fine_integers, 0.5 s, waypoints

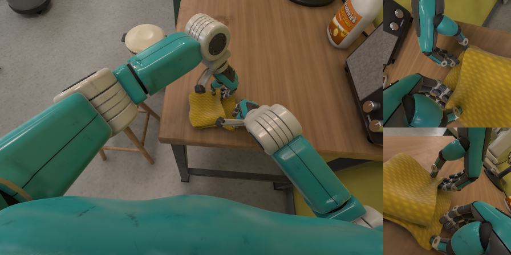R 319 -82 13, 3 21 -98, 99 -15 0, 17, tips 10 18 82, 14 44 83, 2 45 83, -8 44 81, -18 46 72. L 376 -38 31, 7 26 -96, 3 96 26, 11, tips 10 -21 82, 14 -42 83, 3 -42 83, -8 -42 81, -19 -44 72. Camera 107 4 415, 41 4 -91, 8 -100 0
31886,-8223,1298,-22669,-19566,-2418,1676,1011,1781,8223,1374,4422,8274,249,4473,8300,-827,4440,8067,-1823,4604,7213,37606,-3758,3081,666,30468,4032,1077,971,-2148,8156,1385,-4186,8256,255,-4245,8254,-838,-4175,8064,-1856,-4351,7235

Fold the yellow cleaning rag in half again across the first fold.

31872,-8205,1070,-22663,-19596,-2404,1854,909,1580,8228,1473,4421,8274,251,4480,8300,-822,4503,8042,-1817,4592,7212,37528,-3547,3025,666,30470,4030,1313,954,-1949,8221,1383,-4268,8286,257,-4277,8281,-837,-4279,8064,-1846,-4476,7229
